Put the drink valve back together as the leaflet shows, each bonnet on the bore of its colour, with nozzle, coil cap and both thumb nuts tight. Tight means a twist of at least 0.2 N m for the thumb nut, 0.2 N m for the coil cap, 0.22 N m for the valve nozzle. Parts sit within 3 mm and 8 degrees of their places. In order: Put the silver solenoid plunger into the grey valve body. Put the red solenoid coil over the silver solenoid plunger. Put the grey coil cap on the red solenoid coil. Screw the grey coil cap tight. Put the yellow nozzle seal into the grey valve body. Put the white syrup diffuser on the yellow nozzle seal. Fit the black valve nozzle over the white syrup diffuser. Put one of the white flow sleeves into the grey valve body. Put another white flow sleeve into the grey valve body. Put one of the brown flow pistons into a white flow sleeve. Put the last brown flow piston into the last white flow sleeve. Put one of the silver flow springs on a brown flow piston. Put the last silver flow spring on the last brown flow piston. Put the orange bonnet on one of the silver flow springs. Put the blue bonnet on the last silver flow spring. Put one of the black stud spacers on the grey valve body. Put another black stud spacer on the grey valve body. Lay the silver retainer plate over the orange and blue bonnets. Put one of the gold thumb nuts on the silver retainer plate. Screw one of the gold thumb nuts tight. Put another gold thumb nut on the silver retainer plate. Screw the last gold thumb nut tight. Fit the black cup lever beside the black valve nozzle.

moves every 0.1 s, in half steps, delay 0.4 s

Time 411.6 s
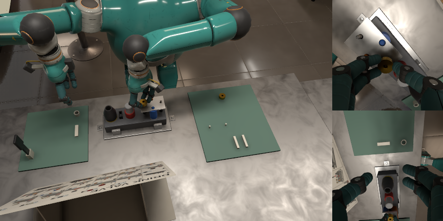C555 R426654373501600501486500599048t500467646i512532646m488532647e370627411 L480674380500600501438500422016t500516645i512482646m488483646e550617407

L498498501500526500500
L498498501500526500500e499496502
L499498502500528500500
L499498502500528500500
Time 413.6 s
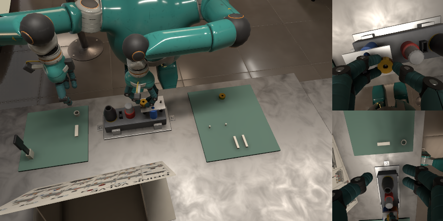C555 R426654373501600501486500599048t500467646i512532646m488532647e370627411 L480674380500600500401500514016t500515645i512482646m488483646e550622405

L499498502500528500500
L499498502500528500500
L499498502500526500500
L499498502500526500500
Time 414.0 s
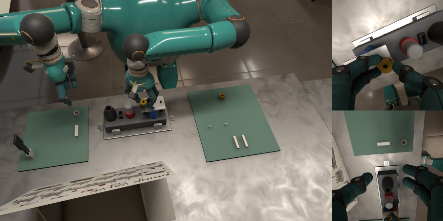C555 R426654373501600501486500599048t500467646i512532646m488532647e370627411 L480674380500600500406500534016t500515645i512482646m488483646e550623405

L499498502500528500500
L499498502500528500500
L499498502500528500500
L499498502500528500500
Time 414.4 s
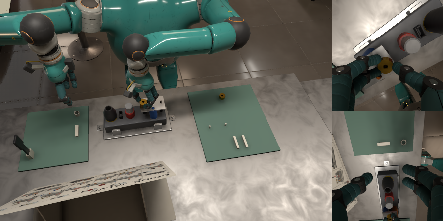C555 R426654373501600501486500599048t500467646i512532646m488532647e370627411 L480674381500600500415500552016t500515645i512482646m488483646e550624405

L499498502500526500500e502498501
L499498502500526500500e502498501
Re501504498 L499498502500528500500e502500501
L501498502500528500500e502502501
